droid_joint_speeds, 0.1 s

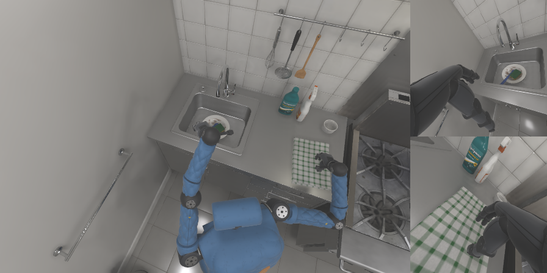R joints 127 129 -69 118 80 -99 19, 233 -642 252, -2 1 -100, 80 -60 -2, 60, tips 17 9 124, 27 84 124, 6 86 125, -16 85 121. L joints 155 -14 -76 24 -93 108 -140, 525 -34 577, 0 0 -100, -100 0 0, 96, tips 17 13 122, 29 -106 123, 6 -107 125, -18 -107 121. Torso joints 210. Camera 60 135 1491, 45 -16 -88, -39 -92 -4

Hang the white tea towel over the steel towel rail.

[0.03, 0.13, -0.17, 0.09, -0.05, 0.15, -0.02, 0.38, 0.000, 0.000, 0.000, 0.000, 0.000, 0.000, 0.000, 0.000, 0.000, 0.000, 0.000, 0.000, 0.00, 0.00, 0.00, 0.01, 0.00, 0.00, 0.01, 0.00, 0.000, 0.000, 0.000, 0.000, 0.000, 0.000, 0.000, 0.000, 0.000, 0.000, 0.000, 0.000, 0.000]
